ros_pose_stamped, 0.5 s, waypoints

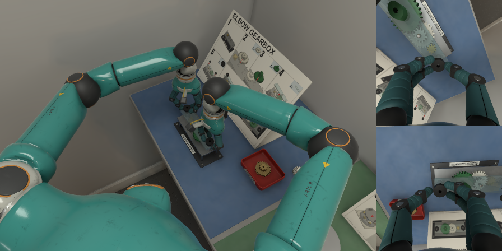R 463 -31 105, 0 2 -100, 64 77 1, 24, tips 0 -22 146, 12 18 147, -12 21 147. L 565 90 105, 0 1 -100, -22 98 1, 19, tips 0 18 145, 12 -17 146, -12 -18 146. Base. Camera -32 -160 895, 54 22 -81, 37 -93 -1
right_pose: {position: {x: 0.4629, y: -0.0314, z: 0.1051}, orientation: {x: -0.342, y: -0.939, z: -0.008, w: 0.003}}
right_gripper: {position: 0.0244}
right_thumb: {thumb_x: 0.0000, thumb_y: -0.0220, thumb_z: 0.1456}
right_index: {index_x: 0.0115, index_y: 0.0180, index_z: 0.1468}
right_middle: {middle_x: -0.0115, middle_y: 0.0211, middle_z: 0.1468}
left_pose: {position: {x: 0.5647, y: 0.0902, z: 0.1052}, orientation: {x: 0.111, y: -0.994, z: -0.004, w: 0.001}}
left_gripper: {position: 0.0186}
left_thumb: {thumb_x: 0.0000, thumb_y: 0.0182, thumb_z: 0.1448}
left_index: {index_x: 0.0115, index_y: -0.0170, index_z: 0.1462}
left_middle: {middle_x: -0.0115, middle_y: -0.0181, middle_z: 0.1465}
base: {forward: 0.0000, left: 0.0000, turn_left: 0.000}

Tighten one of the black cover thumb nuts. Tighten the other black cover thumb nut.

right_pose: {position: {x: 0.4623, y: -0.0302, z: 0.1057}, orientation: {x: -0.582, y: -0.813, z: -0.009, w: 0.007}}
right_gripper: {position: 0.0023}
right_thumb: {thumb_x: 0.0000, thumb_y: -0.0061, thumb_z: 0.1393}
right_index: {index_x: 0.0115, index_y: 0.0048, index_z: 0.1417}
right_middle: {middle_x: -0.0115, middle_y: 0.0072, middle_z: 0.1427}
left_pose: {position: {x: 0.5655, y: 0.0905, z: 0.1050}, orientation: {x: -0.159, y: -0.987, z: -0.002, w: 0.004}}
left_gripper: {position: 0.0030}
left_thumb: {thumb_x: 0.0000, thumb_y: 0.0048, thumb_z: 0.1396}
left_index: {index_x: 0.0115, index_y: -0.0066, index_z: 0.1430}
left_middle: {middle_x: -0.0115, middle_y: -0.0059, middle_z: 0.1424}
